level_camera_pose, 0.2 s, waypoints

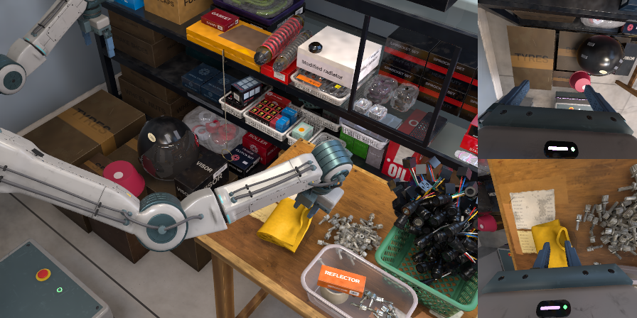R 149 913 763, -15 96 21, 78 25 -57, 29. L -475 897 1455, 0 100 0, 77 0 -64, 110. Camera 977, -1 70 71, 100 1 0
R537728441485596521578525443029 L381724614500600500577500436110

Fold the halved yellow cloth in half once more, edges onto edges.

R530717440501598519580511441029
